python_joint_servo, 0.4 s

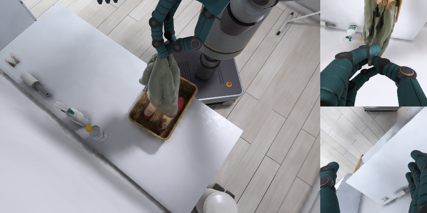R joints -11 31 1 99 -25 56 -63, 670 -116 1192, 0 0 -100, 0 100 0, 202, tips 0 -119 232, 37 116 235, 0 116 235, -37 116 235. L joints -44 -32 -30 127 -60 72 -14, 456 465 1440, 43 27 -86, -74 65 -16, 0, tips 0 6 228, 37 8 229, 0 -21 237, -37 5 229. Torso joints 230. Camera 531 804 1940, -5 -30 -95, -99 13 1
right.servo_j([-0.192, 0.548, 0.017, 1.728, -0.428, 0.982, -1.103])
right.gripper.move(0.202)
right.move_thumb(0.000, -0.119, 0.232)
right.move_index(0.037, 0.116, 0.235)
right.move_middle(0.000, 0.116, 0.235)
right.move_ring(-0.037, 0.116, 0.235)
left.servo_j([-0.762, -0.567, -0.532, 2.208, -1.045, 1.252, -0.247])
left.gripper.move(0.000)
left.move_thumb(0.000, 0.006, 0.228)
left.move_index(0.037, 0.008, 0.229)
left.move_middle(0.000, -0.021, 0.237)
left.move_ring(-0.037, 0.005, 0.229)
torso.move(0.230)

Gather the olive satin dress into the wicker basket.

right.servo_j([-0.192, 0.550, 0.017, 1.728, -0.428, 0.982, -1.103])
left.servo_j([-0.791, -0.501, -0.763, 2.266, -1.026, 1.112, -0.289])
left.move_thumb(0.000, -0.008, 0.220)
left.move_middle(0.000, 0.002, 0.228)
torso.move(0.232)
